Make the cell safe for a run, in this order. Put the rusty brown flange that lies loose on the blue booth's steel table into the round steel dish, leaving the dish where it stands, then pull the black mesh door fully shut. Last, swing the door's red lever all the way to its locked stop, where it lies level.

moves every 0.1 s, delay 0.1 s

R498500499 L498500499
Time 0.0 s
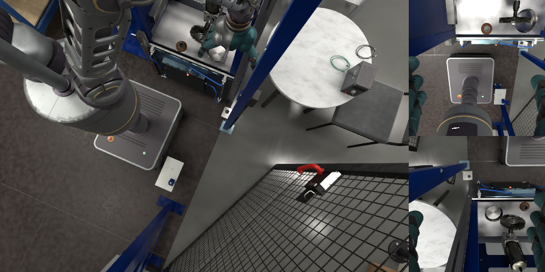C583 R531726365500600500408500539201t500381732i537616735m500616735r463616735e472560314 L443723452500600500592500461202t500620732i537383734m500383734r463383734e380565394

R497502501t500501500i500499500m500499500r500499500 L497500495
R494505505t500505502i500498501m500498501r500498501 L495501489
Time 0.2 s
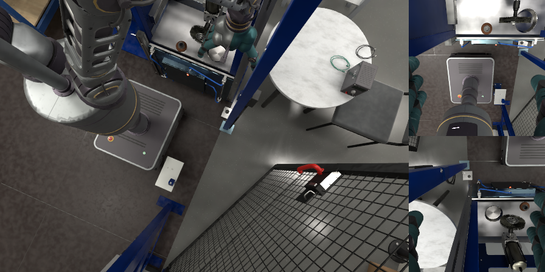C583 R531726365499600500408500539201t500381732i537616735m500616735r463616735e472560314 L443723452500600500592500461202t500620732i537383734m500383734r463383734e380565394

R489510511500501500500t500505500i500495500m500495500r500495500 L490501477
R484516517501502500500 L484500463
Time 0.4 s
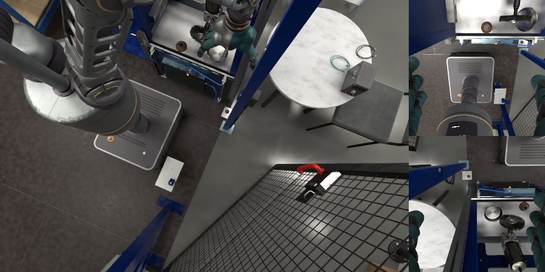C583 R530727366499600500408499539201t500383733i537615735m500615735r463615735e473560315 L442723450500600500592500461202t500620732i537383734m500383734r463383734e380564394

R479521523t500507499i500492499m500492499r500492499 L479499450
R476524526501502499500t500509499i500490499m500490499r500490499 L477500442
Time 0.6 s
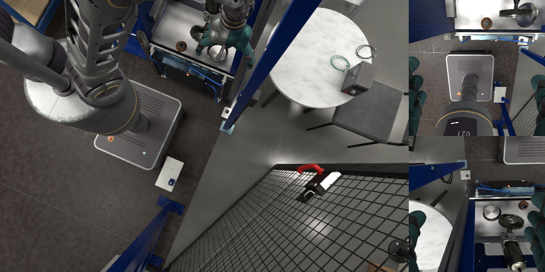C583 R527731371499600500409499541195t500387733i537611735m500611735r463611735e475561316 L438723442501600500592499461202t500620732i537383734m500383734r463383734e377562390

R475526528502502499500t500509500i500489500m500489500r500489500 L472499441
R475526527502503499500t500507500i500488500m500488500r500488500 L465498445
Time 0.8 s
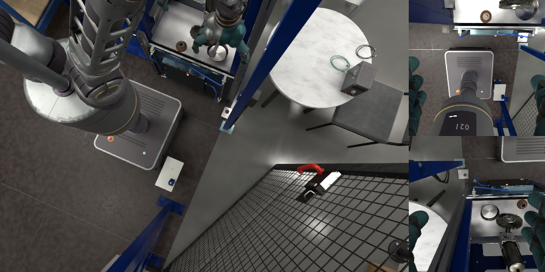C583 R522736376500600500409499542181t500393732i537603735m500603735r463603735e478563320 L434723430501600500592499461202t500620732i537383734m500383734r463383734e372558384

R473526526502503500500t500506500i500488500m500488500r500488500 L455495457
R472526525503503499500t500506500i500489500m500489500r500489500 L445491472
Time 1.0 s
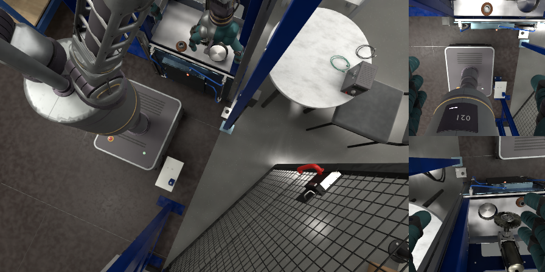C583 R518741382500600501410499545169t500397733i537595735m500595735r463595735e481565324 L426722419502600501592499461202t500620732i537383735m500383734r463383734e365554378

R472526524503503499500t500507499i500488500m500488500r500488500 L439488492
R472525523503504499500t500508499i500488500m500488500r500488500 L437487508
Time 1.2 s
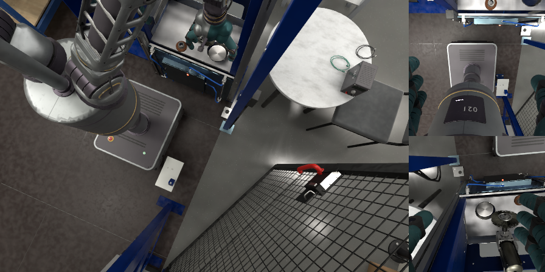C583 R512747387500600502412499547159t500401733i537588735m500588735r463588735e484567330 L415720415502600501592498460202t500620732i537383735m500383735r463383735e354551374

R472525523503504500500t500509499i500488500m500488500r500488500 L437487519
R472526523503504500500t500510500i500488500m500488500r500488500 L439487524
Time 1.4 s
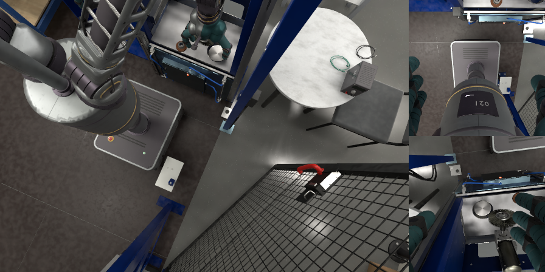C583 R507752392501600503413499550145t500406732i537580735m500580735r463580735e486569336 L403717417503600500592497460202t500620732i537383735m500383735r463383735e340549376

R473526522502504500500t500511500i500488500m500488500r500488500 L441487524
R475524520502504499500t500511500i500489500m500489500r500489500 L444487523
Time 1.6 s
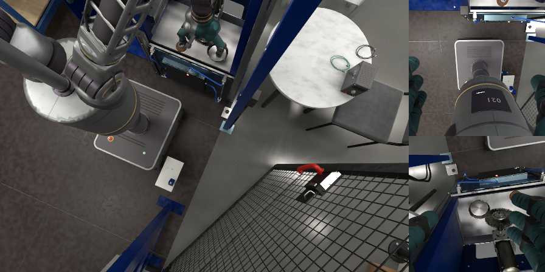C583 R502757397501600505415499552132t500412732i537573735m500573735r463573735e487571343 L391714422504600499592496460202t500620732i537383735m500383735r463383735e325549379

R475523519502504499500t500512500i500488500m500488500r500488500 L447488522
R474524520503504499500t500512500i500489500m500489500r500489500 L450489521
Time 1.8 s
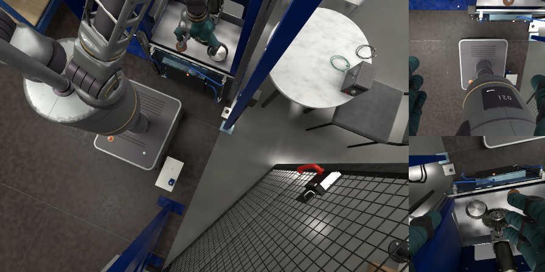C583 R498761400501600505416499554122t500417732i537567735m500567735r463567735e487573352 L383712425504600499592496460202t500620732i537383735m500383735r463383735e310551382

R474525521503504499500t500512500i500488500m500488500r500488500e479511555 L456491519
R475524520502504499500t500511500i500489500m500489500r500489500 L468494514
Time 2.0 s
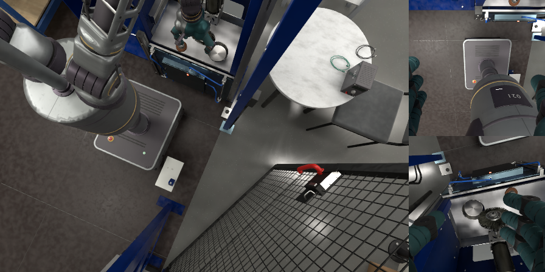C583 R492767405502600507418498558104t500425732i537558735m500558735r463558735e484575362 L371710431504600499592496460202t500620732i537383735m500383735r463383735e294556386

R477522518502504499500t500512500i500494500m500494500r500494500 L480496508
R477522518502504499500t500512500i500495500m500495500r500495500 L491498503
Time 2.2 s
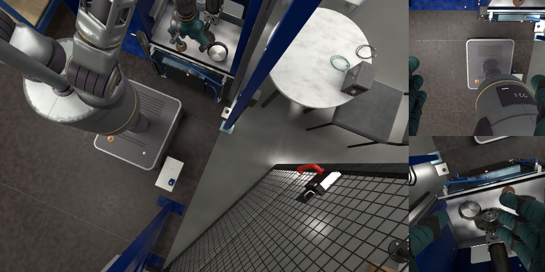C583 R487772410503600507420498560091t500432732i537551735m500551735r463551735e480578373 L365708433503600499592497460202t500620732i537383735m500383735r463383735e283560388

R477522519502504499500t500512500i500495500m500495500r500495500 L496499501
R475525521502504498500t500512500i500495500m500495500r500495500e445522560
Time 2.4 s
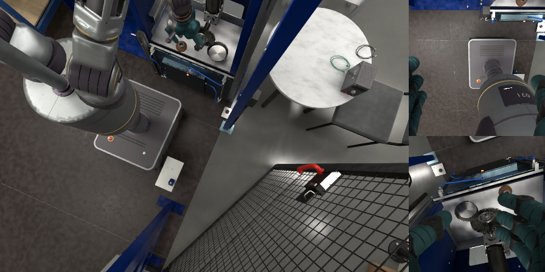C583 R483776412503600508422497562084t500437732i537550735m500550735r463550735e472581386 L364708434502600499592498460202t500620732i537383735m500383735r463383735e281561388

R469531525502505498500t500512500i500495500m500495500r500495500e442530561
R463536528502507497500t500505499i500496499m500496499r500496499e438536560
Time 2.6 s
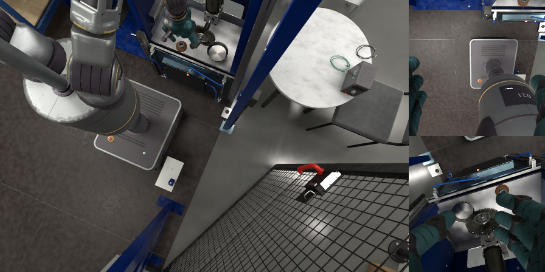C583 R477782418504599510425497566071t500446732i537546735m500546735r463546735e463585397 L363708434500600500592499461202t500620732i537383735m500383735r463383735e282560387

R462536529502507498500t500502500i500499500m500499500r500499500e439538552
R466532526502506498500t500502500i500499500m500499500r500499500e444535541
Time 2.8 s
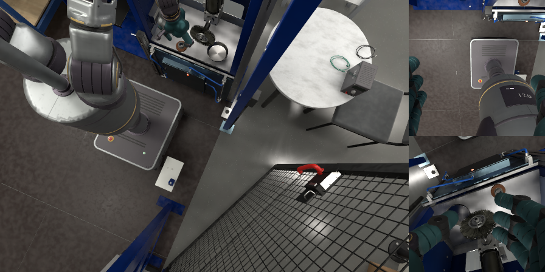C583 R469790424506599510429497570065t500450732i537544734m500544734r463544734e452592409 L363708434500600500592500461202t500620732i537383735m500383735r463383735e283560387

R475524518502503499500t500509498i500496499m500496499r500496499e460526527
R484515511502502499500t500502500i500500501m500500501r500500501e475516516
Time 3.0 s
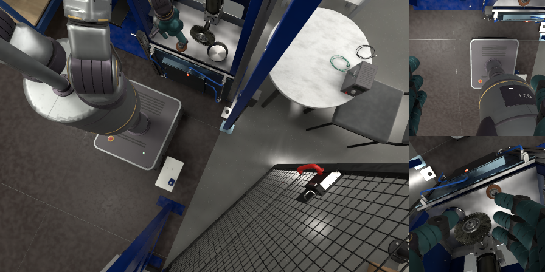C583 R463796429507599510432497573064t500451732i537544734m500544734r463544734e441599418 L363708434500600500592500460202t500620732i537383735m500383735r463383735e283560387

R493507504t500503500i500499500m500499500r500499500
Rt500499501i500502500m500502500r500502500
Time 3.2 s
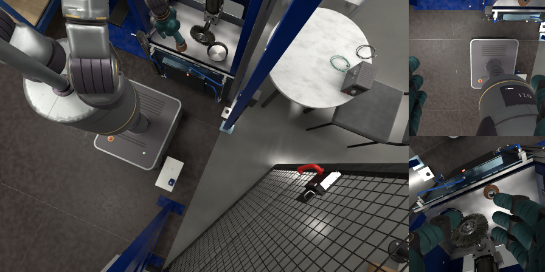C583 R461798431508599511432497574060t500454731i537543735m500543735r463543735e435603421 L363708434500600500592500460202t500620732i537383735m500383735r463383735e283560387

Ri500501500m500501500r500501500
hold
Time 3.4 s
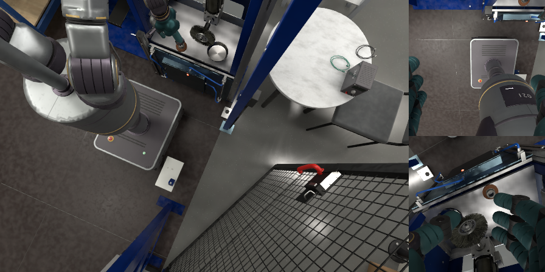C583 R460798431508599512432497574060t500454732i537543734m500543734r463543734e434604422 L363708434500600500592500461202t500620732i537383735m500383735r463383735e283560387

hold
hold
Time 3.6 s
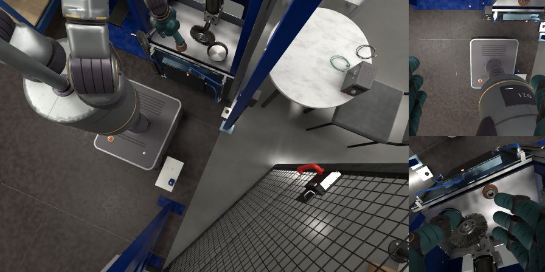C583 R461798431508599512432497573061t500454732i537544735m500544735r463544735e434603422 L363708434500600500592500461202t500620732i537383735m500383735r463383735e283560387

hold
L501501498
R500501498
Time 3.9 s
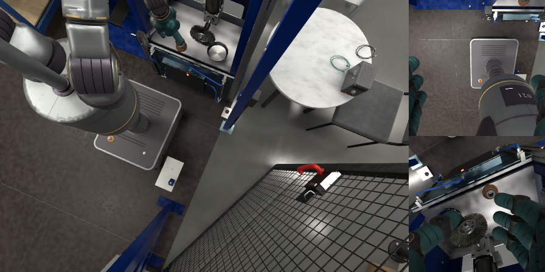C583 R461798431508599512432497573061t500454732i537544735m500544735r463544735e434603422 L363708434500600500592500461202t500620732i537383735m500383735r463383735e283560387

hold
hold
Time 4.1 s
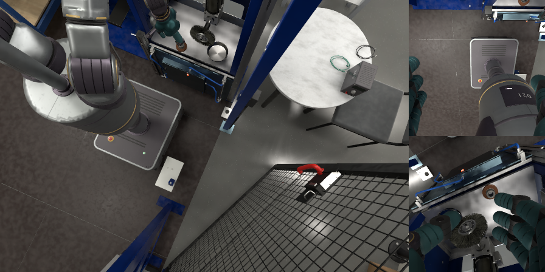C583 R461798431508599512432497573061t500454732i537544735m500544735r463544735e434604422 L363708434500600500592500461202t500620732i537383735m500383735r463383735e284560387

R500501500
R501507502
R502517506
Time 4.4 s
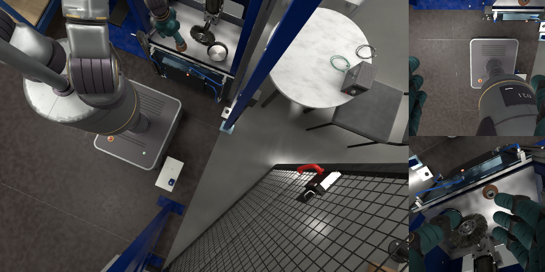C583 R461799431508599512432497573061t500454732i537544735m500544735r463544735e434604422 L363708434500600500592500460202t500620732i537383735m500383735r463383735e284560387

R503533513
R504546520499500501500
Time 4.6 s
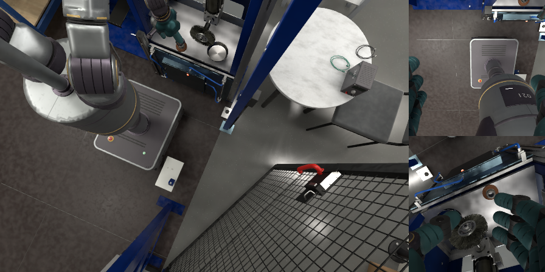C583 R461801432508599512432497573061t500454732i537544735m500544735r463544735e435607424 L363708434500600500592500461202t500620732i537383735m500383735r463383735e283560387

R504556524
R504560526
